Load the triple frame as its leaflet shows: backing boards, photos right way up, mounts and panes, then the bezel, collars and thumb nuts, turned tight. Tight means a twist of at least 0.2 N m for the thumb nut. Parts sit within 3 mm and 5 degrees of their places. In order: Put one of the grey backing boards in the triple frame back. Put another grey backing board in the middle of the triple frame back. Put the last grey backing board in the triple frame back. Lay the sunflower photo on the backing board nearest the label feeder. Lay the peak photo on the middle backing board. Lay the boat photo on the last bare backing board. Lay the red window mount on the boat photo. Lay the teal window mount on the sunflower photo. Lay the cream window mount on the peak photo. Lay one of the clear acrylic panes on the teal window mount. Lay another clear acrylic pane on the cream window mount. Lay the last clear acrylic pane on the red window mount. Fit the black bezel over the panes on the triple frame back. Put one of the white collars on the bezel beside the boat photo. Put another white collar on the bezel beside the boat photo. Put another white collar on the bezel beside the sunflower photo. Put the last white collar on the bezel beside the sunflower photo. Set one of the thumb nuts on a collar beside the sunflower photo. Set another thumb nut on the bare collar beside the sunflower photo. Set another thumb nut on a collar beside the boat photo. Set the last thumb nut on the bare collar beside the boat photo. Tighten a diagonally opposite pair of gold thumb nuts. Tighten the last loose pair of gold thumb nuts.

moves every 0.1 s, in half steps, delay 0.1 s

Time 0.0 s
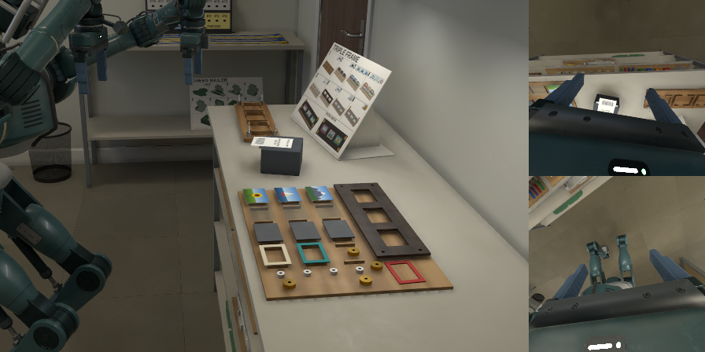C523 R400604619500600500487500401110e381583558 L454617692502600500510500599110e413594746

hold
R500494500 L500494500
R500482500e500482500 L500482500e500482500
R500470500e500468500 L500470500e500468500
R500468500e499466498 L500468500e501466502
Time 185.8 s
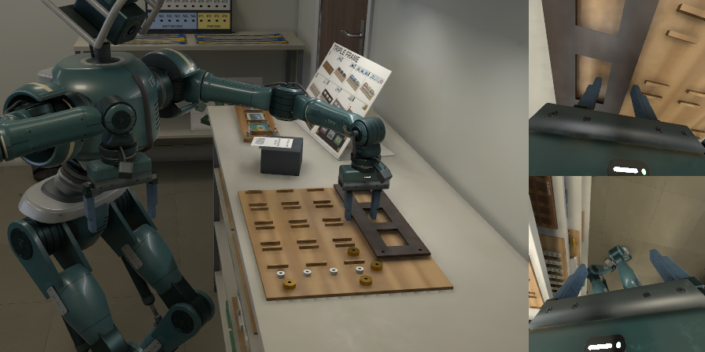C523 R433646531500600500416500446110e369601499 L563676598500600502401500483052e518622659

L500500500500500500470
hold
hold
hold
hold
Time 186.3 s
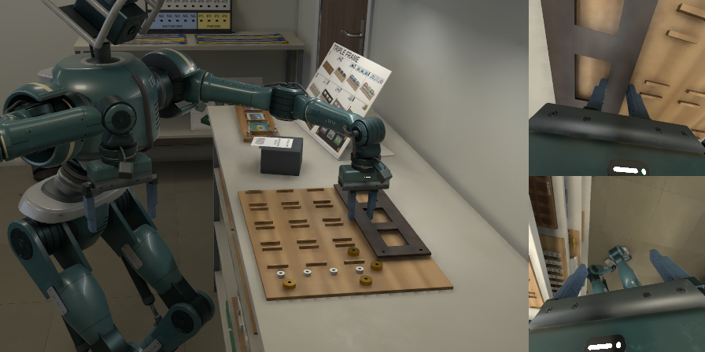C523 R433646531500600500416500446110e369601499 L563676598500600502401500483035e518622659

hold
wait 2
L500470500
L499438503
L495408512
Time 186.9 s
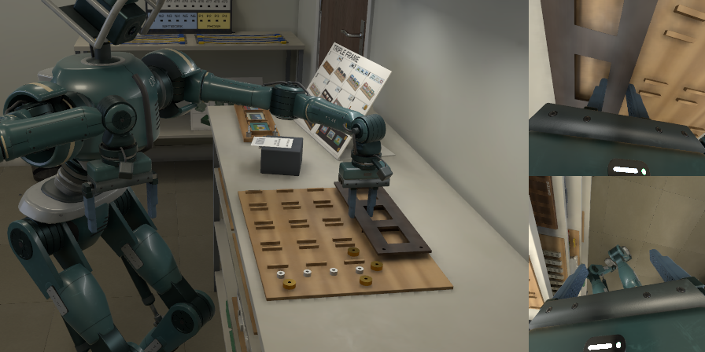C523 R433646531500600500416500446110e369601499 L563672598499600502401500483034e519621659

L487402527
L477412551
L467432574
L462460595
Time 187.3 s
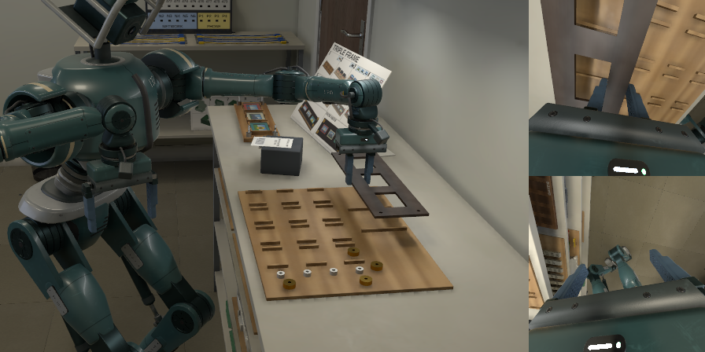C523 R433646531500600500416500446110e369601499 L560653606500600502401500483034e520613666

L462482602
L458496604
L454500601
L451502603
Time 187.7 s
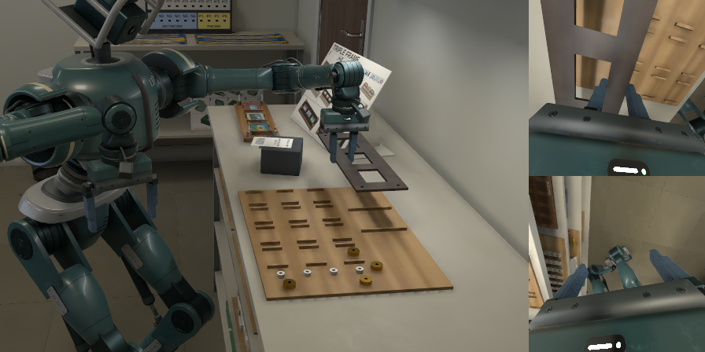C523 R433646531500600500416500446110e369601499 L552650627500600501401500483034e518613689

L450502606501502502500
L451498608
L454496609
L455496606
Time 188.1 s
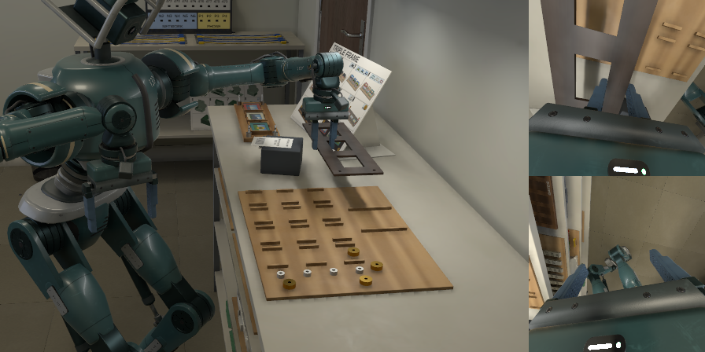C523 R433646531500600500416500446110e369601499 L542649649500600501401500484034e510614711

L454500601
L456504601
L458506600
L455502603
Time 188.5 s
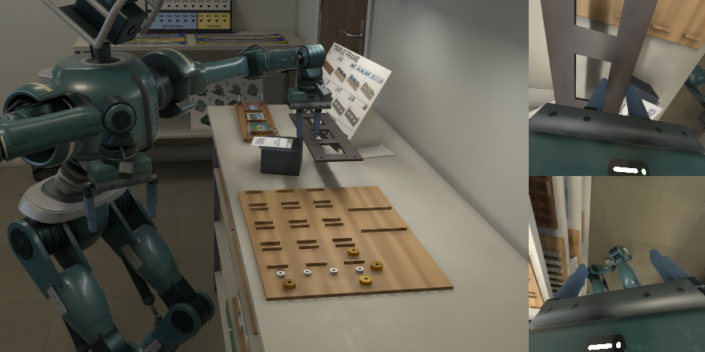C523 R433646531500600500416500446110e369601499 L533650671500600502401500484034e495613730

L454498604e402494564
L454496604e396498556
L455496603e397498544
L458498604e398494534
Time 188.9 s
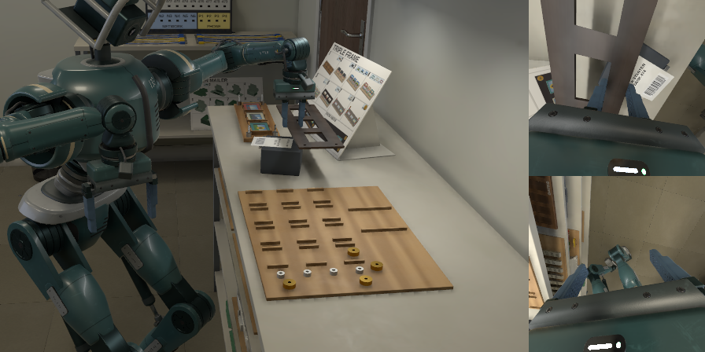C523 R433646531500600500416500446110e369602499 L524649692500600501401500484034e475612743

L456502605e396490526
L456502605e394482518
L456500608e394470509
L456500605e405470501
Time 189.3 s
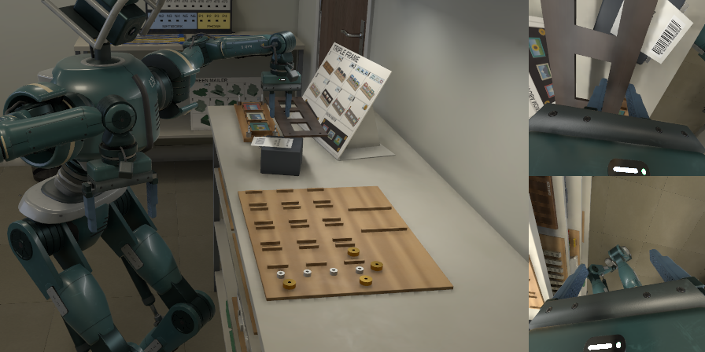C523 R433646531500600500416500446110e369601499 L515650715499600501401500484034e453609750

L457498602
L456500601500502500500
L457500602
L457500602
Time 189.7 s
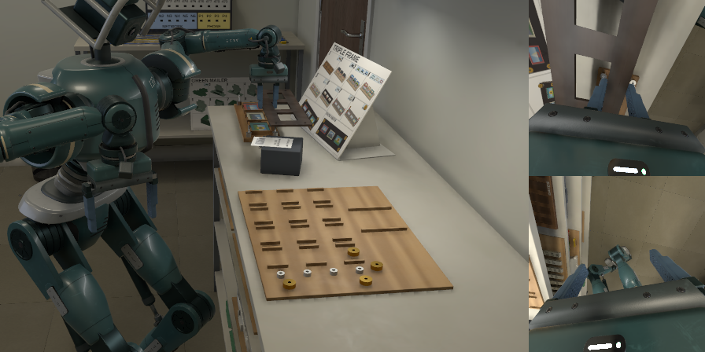C523 R433646531500600500416500446110e369601499 L506650736499600501401500485034e434605749

L459500601e457502491
L461498600e467506493
L460498603e477504494
L458496604e482504496
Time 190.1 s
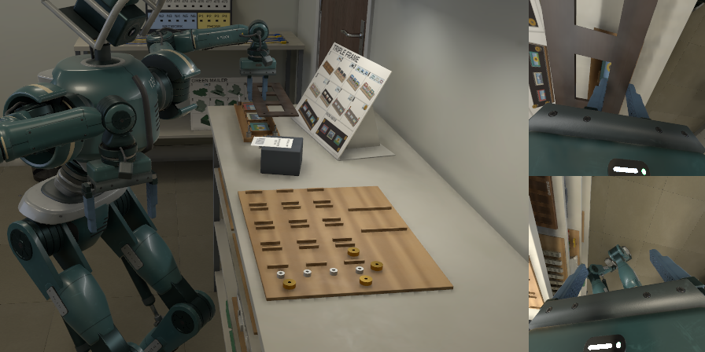C523 R433646531500600500416500446110e369602499 L498650758499600501401500485034e425606748

L457500602
L462512586
L471526568
L482542543
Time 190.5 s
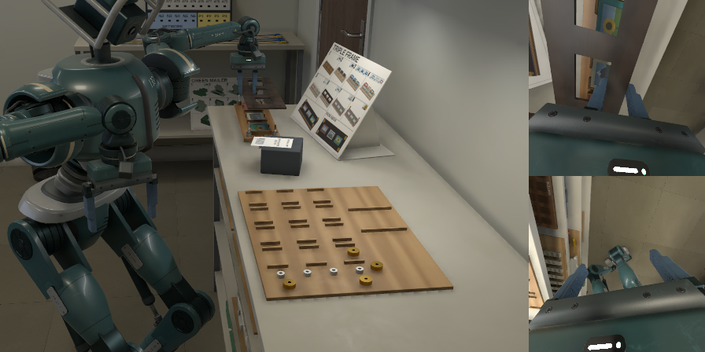C523 R433646531500600500416500446110e369601499 L490651778499600501401499485034e422606747

L488558524
L494560510
L498552501502500499500e496526500
L501530497
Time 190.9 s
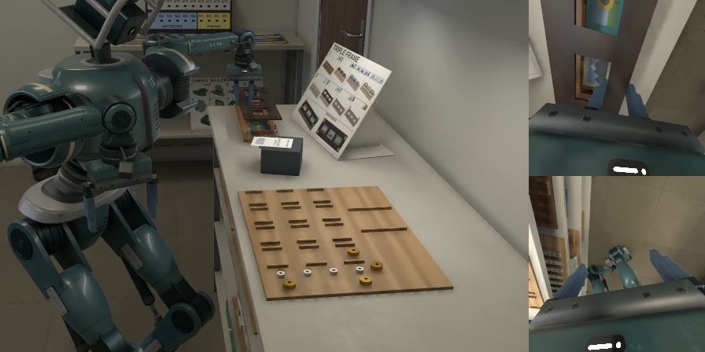C523 R433646531500600500416500446110e369601499 L488663783499600501401499485034e421610747

hold
hold
hold
L500502500
hold
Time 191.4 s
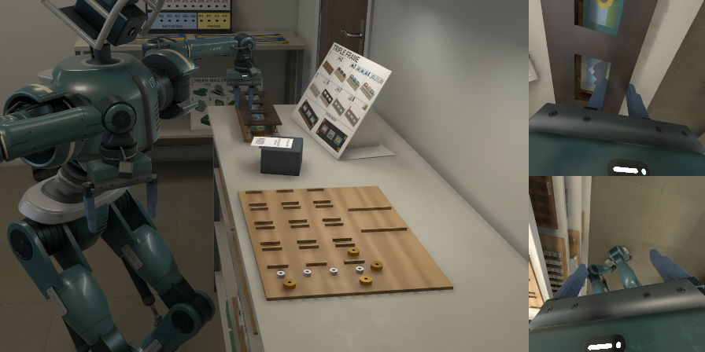C523 R433646531500600500416500446110e369602499 L488665782499600502401500485034e421612747

L500504500
L499506498
L499508498
L499510498
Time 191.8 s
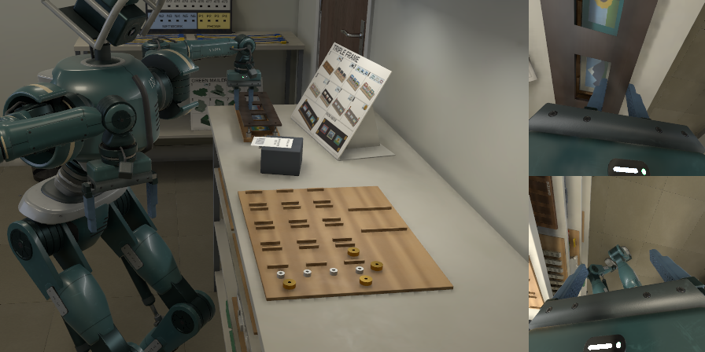C523 R433646531500600500416500446110e369602499 L488666782500600502401500485034e420612747

hold
hold
hold
L500508500
L499518498
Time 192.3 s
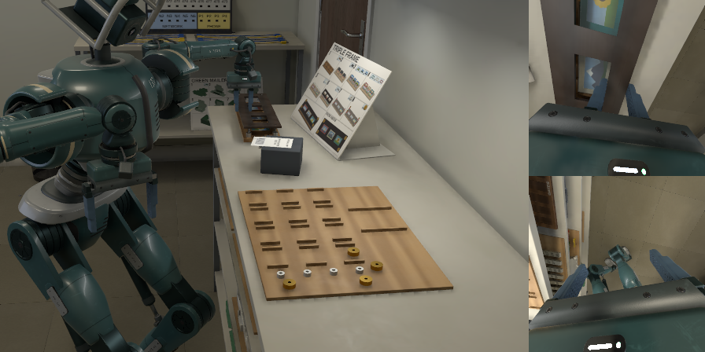C523 R433646531500600500416500446110e369602499 L488668782499600502401500485034e420613747

L499522498
L500518500
L500510500
hold
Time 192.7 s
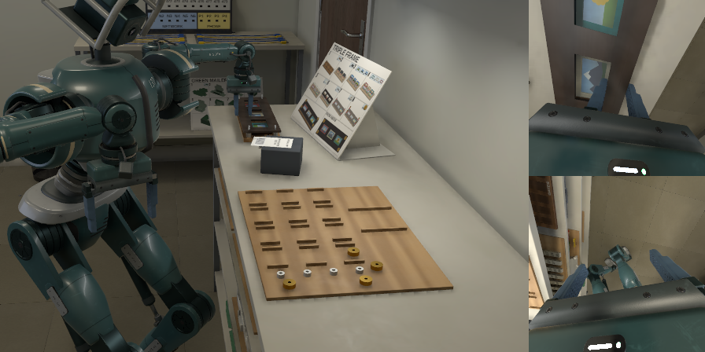C523 R433646531500600500416500446110e369602499 L487672782499600502401500485034e420614747

L502500499
hold
L500500500
hold
L500500500500502500514
L500500500500502500510
